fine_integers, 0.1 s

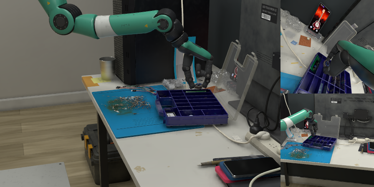R 711 -321 83, -2 -11 -99, 98 -17 0, 13, tips 21 35 153, 23 83 155, 9 55 79. Camera 76 -1831 633, 25 91 -34, 96 -27 -1
71100,-32128,8264,23506,19718,-1287,1331,2110,3517,15326,2278,8260,15483,907,5516,7933

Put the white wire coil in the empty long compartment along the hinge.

71418,-32057,7779,23446,19754,-1144,28,2206,4426,15120,2378,7379,15289,908,5468,7946
